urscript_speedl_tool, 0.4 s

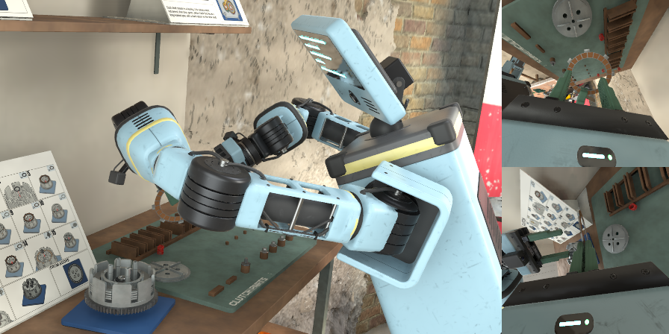R -84 398 1412, -77 58 -27, 30 71 64, 2. L -147 394 1344, 25 77 58, -60 -35 72, 50. Base. Camera 602, 2 24 97, 100 -9 0

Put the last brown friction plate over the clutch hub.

speedl(in_tool([-0.009, -0.008, 0.007, 0.07, 0.01, 0.06]), a=5) # right
rq_move(255) # right
speedl(in_tool([-0.031, 0.018, 0.053, -0.02, -0.13, 0.11]), a=5) # left
rq_move(139) # left
set_base([0.000, 0.000, 0.000])
